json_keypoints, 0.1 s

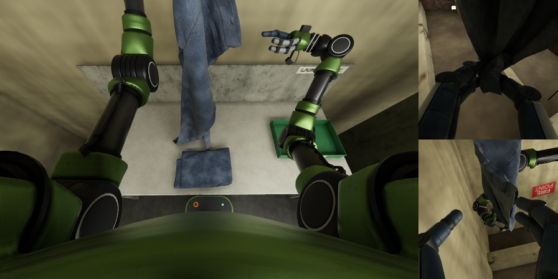R 662 -223 690, -9 99 9, -99 -10 13, 74, tips 0 -46 146, 12 45 147, -12 45 146. L 585 50 1010, -80 -43 42, 47 -88 0, 0, tips 0 5 145, 12 -7 147, -12 -7 148. Base. Head 0 63. Camera 101 -1 984, 45 0 -89, 0 -100 0
{"right": {"points": [672.5, -342.5, 679.4, 708.7, -218.8, 683.7, 615.9, -227.9, 696.4], "thumb": [0.0, -45.9, 145.9], "index": [11.5, 45.3, 146.6], "middle": [-11.5, 45.3, 146.4]}, "left": {"points": [680.5, 101.3, 958.7, 589.5, 41.2, 1009.6, 580.0, 58.8, 1009.5], "thumb": [0.0, 4.8, 145.2], "index": [11.5, -6.8, 147.4], "middle": [-11.5, -7.4, 147.9]}, "base": [0.0, 0.0, 0.000], "head": [0.001, 1.099]}

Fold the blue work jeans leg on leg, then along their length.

{"right": {"points": [672.2, -342.6, 679.6, 708.8, -219.0, 683.8, 615.1, -228.1, 696.6], "thumb": [0.0, -46.2, 145.9], "index": [11.5, 46.0, 146.6], "middle": [-11.5, 46.1, 146.4]}, "left": {"points": [679.7, 101.0, 959.6, 588.8, 40.9, 1011.0, 579.4, 58.6, 1010.9], "thumb": [0.0, -21.2, 129.3], "index": [11.5, 16.3, 135.5], "middle": [-11.5, 15.7, 135.6]}, "base": [-0.1, 0.0, 0.000]}
